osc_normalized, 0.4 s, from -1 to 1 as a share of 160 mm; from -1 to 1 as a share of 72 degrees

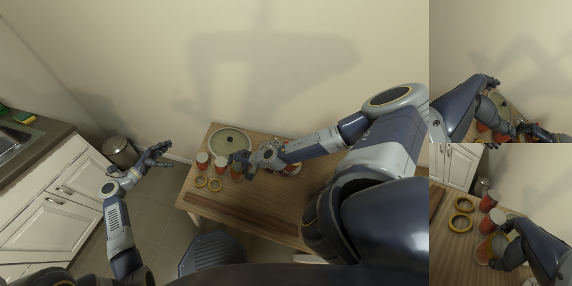R 414 -208 100, 3 4 -100, 84 54 5, 63, tips 15 7 125, 24 84 125, 6 86 125, -10 43 56, -22 42 51. L 481 91 235, 4 -100 -7, -100 -4 0, 96, tips 15 12 123, 21 -106 124, 4 -106 126, -12 -107 122, -27 -103 103. Base. Camera 106 -17 743, 60 -14 -79, -23 -97 0

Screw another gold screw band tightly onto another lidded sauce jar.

[0.023, -0.002, -0.001, 0.001, 0.004, -0.669, 0.02, -0.008, 0.000, 0.000, 0.000, 0.000, 0.000, 0.000, 0.000, 0.000, 0.000, 0.000, 0.000, 0.000, 0.000, 0.000, 0.000, 0.000, 0.000, 0.000, 0.000, 0.000, -1.00, 0.000, 0.000, 0.000, 0.000, 0.000, 0.000, 0.000, 0.000, 0.000, 0.000, 0.000, 0.000, 0.000, 0.000, 0.000, 0.000, 0.000, 0.000]
